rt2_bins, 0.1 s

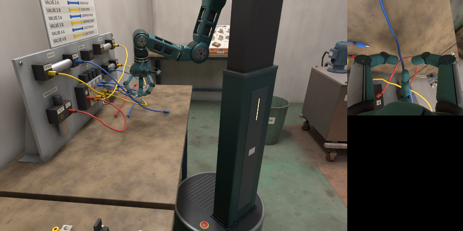R 177 372 935, -33 35 -88, -73 50 47, 32, tips 0 -25 137, 21 12 136, -21 12 136. Base. Camera -690 864 1290, 71 -56 -42, -62 -78 -2

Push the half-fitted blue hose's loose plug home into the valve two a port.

0 127 122 124 122 126 140 200 128 128 128 128 128 128 128 128 128 128 128 128
